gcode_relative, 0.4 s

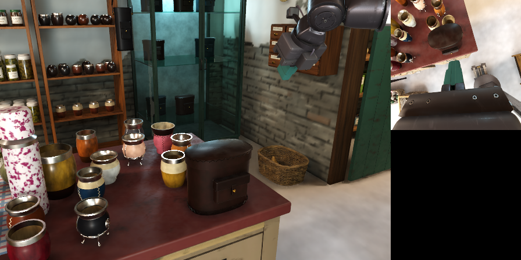R 496 236 483, 62 -17 -77, -26 -97 0, 0. Base. Camera -31 865 616, 77 -53 -34, -57 -82 0

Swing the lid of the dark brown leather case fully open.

G91 G1 X-0.5 Y0.1 Z-0.1 A0.0 B0.0 C0.0 S0.4
M100 (base) 97.9 -13.7 5.2
